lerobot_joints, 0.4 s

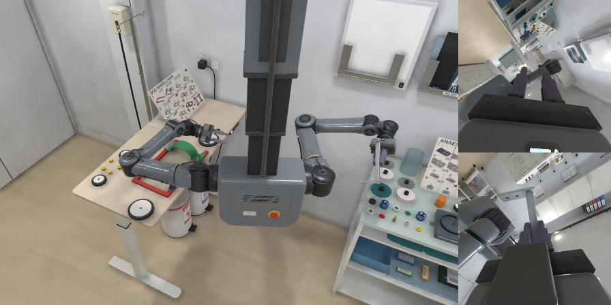R joints 93 -9 78 116 14 98 117, 113 -486 1276, -90 42 -13, -44 -82 36, 15. L joints 64 75 -62 116 -32 54 18, 414 162 1139, -13 -97 -20, 65 -23 72, 31. Torso joints 387. Base. Camera -938 74 2228, 75 4 -66, 5 -100 -1
{"right_j1.pos": 93.0, "right_j2.pos": -8.6, "right_j3.pos": 77.6, "right_j4.pos": 115.8, "right_j5.pos": 14.4, "right_j6.pos": 98.4, "right_j7.pos": 116.7, "right_grip.pos": 16, "left_j1.pos": 63.8, "left_j2.pos": 74.7, "left_j3.pos": -61.8, "left_j4.pos": 116.0, "left_j5.pos": -32.4, "left_j6.pos": 53.8, "left_j7.pos": 17.5, "left_grip.pos": 33, "t1.pos": 387.3, "forward.pos": 0.0, "left.pos": 0.0, "turn_left.pos": 0.0}

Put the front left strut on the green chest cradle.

{"right_j1.pos": 92.9, "right_j2.pos": -8.6, "right_j3.pos": 77.5, "right_j4.pos": 115.9, "right_j5.pos": 14.5, "right_j6.pos": 98.4, "right_j7.pos": 116.6, "right_grip.pos": 0, "left_j1.pos": 63.8, "left_j2.pos": 74.8, "left_j3.pos": -61.8, "left_j4.pos": 116.0, "left_j5.pos": -32.4, "left_j6.pos": 53.9, "left_j7.pos": 17.5, "left_grip.pos": 33, "t1.pos": 387.3, "forward.pos": 0.9, "left.pos": 21.1, "turn_left.pos": 12.1}
